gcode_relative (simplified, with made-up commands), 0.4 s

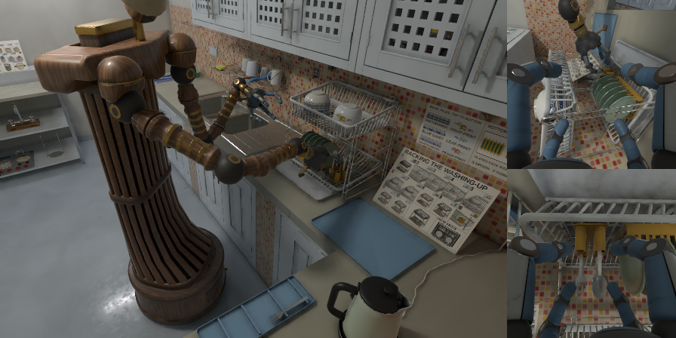R 844 211 142, 54 58 -62, -23 80 55, 88, tips 0 -54 179, 54 0 179, 0 54 179, -53 0 179. L 498 411 322, 78 -55 -32, -61 -52 -59, 130, tips 0 75 179, 74 0 179, 0 -75 179, -74 0 179. Base. Camera 799 -1179 980, -20 82 -54, 97 24 0

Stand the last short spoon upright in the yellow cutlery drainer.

T1 G91 G1 X13.7 Y9.3 Z0.6 A1.9 B-1.5 C-0.7 S111.1
T1 M100 (thumb) 0.0 -14.8 0.1
T1 M100 (index) 14.4 0.0 0.1
T1 M100 (middle) 0.0 14.3 0.1
T1 M100 (ring) -14.4 0.0 0.1
T2 G91 G1 X0.0 Y0.0 Z0.0 A0.0 B0.0 C0.0 S130.1
